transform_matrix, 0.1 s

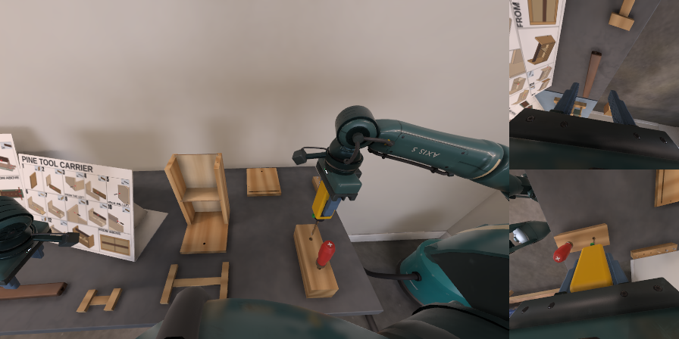R 338 -280 245, 0 0 -100, 97 -25 0, 42. L 429 429 160, 11 46 -88, -97 23 0, 55. Base. Head -17 40. Camera 111 -25 602, 73 -23 -64, -30 -96 0
right matrix: 0.252 0.968 0.003 0.338 0.968 -0.252 0.004 -0.280 0.004 0.002 -1.000 0.245; gripper: 0.042
left matrix: -0.197 -0.974 0.109 0.429 -0.858 0.225 0.461 0.429 -0.474 -0.002 -0.881 0.160; gripper: 0.055
base: 0.000 0.000 0.000
head: -0.300 0.700

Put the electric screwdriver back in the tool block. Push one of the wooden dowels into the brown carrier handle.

right matrix: 0.254 0.967 0.002 0.336 0.967 -0.254 0.005 -0.280 0.005 0.000 -1.000 0.237; gripper: 0.032
left matrix: -0.197 -0.974 0.109 0.429 -0.858 0.225 0.461 0.430 -0.474 -0.003 -0.881 0.160
head: -0.297 0.699
